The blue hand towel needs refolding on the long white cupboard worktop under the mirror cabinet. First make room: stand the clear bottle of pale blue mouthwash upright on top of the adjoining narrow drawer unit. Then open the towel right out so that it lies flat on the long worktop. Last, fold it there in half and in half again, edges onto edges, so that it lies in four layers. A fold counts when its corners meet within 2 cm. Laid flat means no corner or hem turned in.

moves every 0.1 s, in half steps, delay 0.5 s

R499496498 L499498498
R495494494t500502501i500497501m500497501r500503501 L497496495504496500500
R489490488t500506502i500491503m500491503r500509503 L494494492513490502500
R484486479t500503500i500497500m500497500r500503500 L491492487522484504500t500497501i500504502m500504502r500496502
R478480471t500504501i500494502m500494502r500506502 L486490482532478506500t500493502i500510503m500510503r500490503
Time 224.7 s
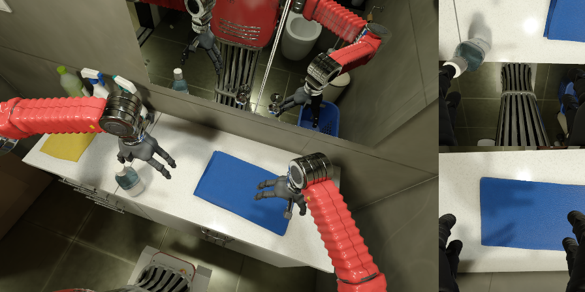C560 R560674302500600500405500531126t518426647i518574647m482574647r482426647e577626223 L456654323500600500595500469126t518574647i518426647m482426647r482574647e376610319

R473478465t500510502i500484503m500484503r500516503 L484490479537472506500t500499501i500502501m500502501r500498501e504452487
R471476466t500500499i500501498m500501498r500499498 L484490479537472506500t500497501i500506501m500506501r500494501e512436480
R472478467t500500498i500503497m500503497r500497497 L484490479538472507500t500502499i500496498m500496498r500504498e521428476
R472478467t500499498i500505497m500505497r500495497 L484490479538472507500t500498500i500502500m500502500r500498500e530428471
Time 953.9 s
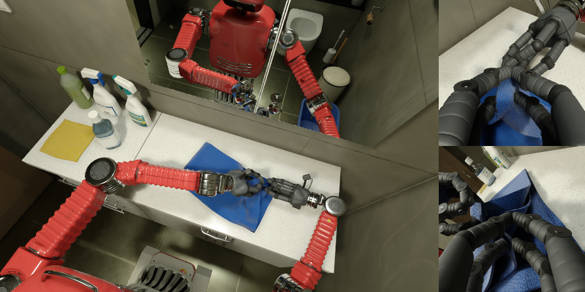C560 R563712328412523542545567558000t518497647i518506647m482504648r482490650e571710235 L548701326580556522527499404000t519505647i518494649m482492648r482509649e420674319

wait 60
Lm500514493r500485493
Lt500492497i500513494m500513494r500486494
Lt500493497i500512495m500512495r500487495
Li500511495m500511495r500488495
Lt500494497m500510495
Lr500489495
Li500510495
hold
Li500510496m500510496
Lt500494498i500510496
hold
hold
hold
hold
Li500510496r500490496
hold
hold
hold
hold
hold
hold
hold
hold
hold
hold
hold
hold
hold
hold
hold
hold
hold
hold
hold
hold
hold
hold
hold
hold
hold
hold
hold
hold
hold
hold
hold
hold
hold
hold
hold
hold
hold
hold
hold
hold
hold
hold
hold
hold
hold
hold
R501498497 L499496498
R497496499 L502500499t500489495i500518491m500519491r500481491
R498498501498502496500 L505506497t500481489i500530482m500530482r500469482
R501498502498504496500 L512512496t500473482i500540471m500540471r500459471
R507502501497506495500 L518514495t500473483i500540471m500540472
R511508499497508495500 L521516496
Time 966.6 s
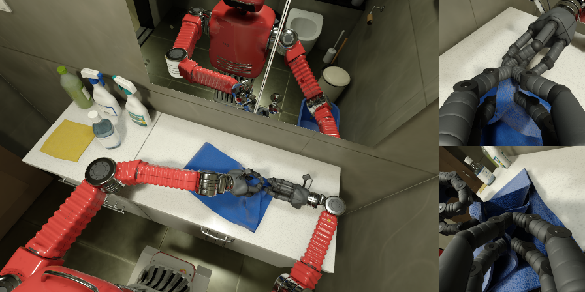C560 R563712328412523542545568558000t518497647i518506647m482503647r482490650e571710235 L548701326580556522527499404000t519505648i518494649m482491649r482510649e420674319

R515510499495510496500 L521516496r500460472
R515510499495510494500 L520516494t500475484
R517510498496508493500 L518514495
R514508497497508495500 L518512495
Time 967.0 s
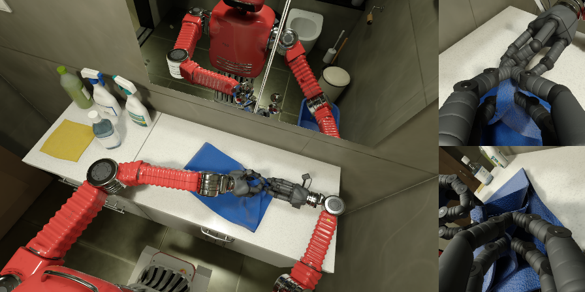C560 R563712329413525543547568557000t518497647i518506647m482503647r482491650e571710235 L550703326580556522527499404000t519503647i518494648m482492648r482509648e421675319

R511506499495506496500 L514510497
R508504498498504496500 L510506497
hold
hold
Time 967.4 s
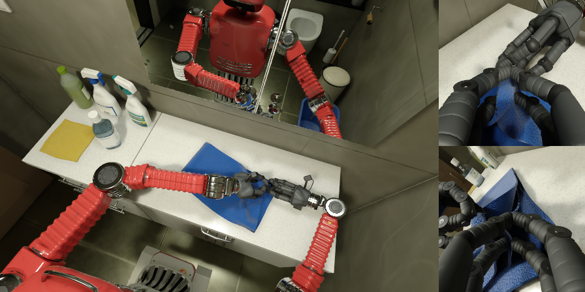C560 R566715329417530547554567551000t518497647i518506647m482503647r482491650e572710232 L554707325580556522527499404000t519503646i518494648m482492648r482509648e425677316

hold
hold
hold
hold
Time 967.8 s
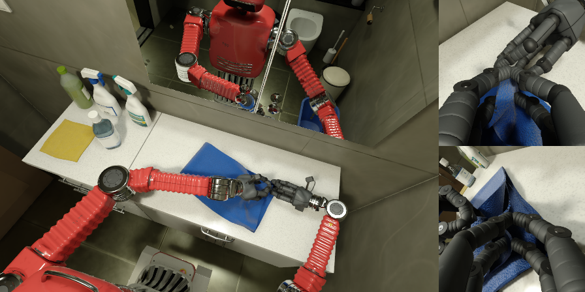C560 R569717329420534550558567547000t518497647i518506647m482503647r482491650e573710231 L557709325580556522527499404000t519503646i518494648m482492648r482509648e428679314

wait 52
Li500540472m500539473r500460473
R500496500 Lt500482489i500530480m500530481r500469481
R503498501499502498500 Lt500492496i500515492m500516492r500483492
R507500501 Lt500504500i500499498m500501498r500498498
R510502502497502499500 Lt500508500i500494498m500496498r500504498
R513502502496504497500 Lt500508500i500494499m500495498r500505498
R513502502498504496500 Lm500495498r500505498
R512500501 Lm500497499r500503499
